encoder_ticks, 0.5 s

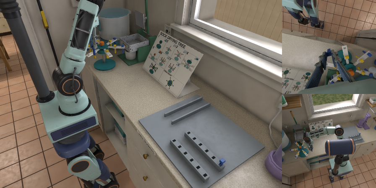R joints -1 28 73 101 -27 73 52, 272 370 263, -1 -1 -100, -48 88 0, 19. Torso joints 430. Base. Camera -50 -762 793, 39 67 -63, 86 -51 0
2032,2362,2875,3194,1739,2881,2645,19,430,0,0,2048

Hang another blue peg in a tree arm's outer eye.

1828,2453,2795,3061,1675,2925,2729,0,430,0,0,2048
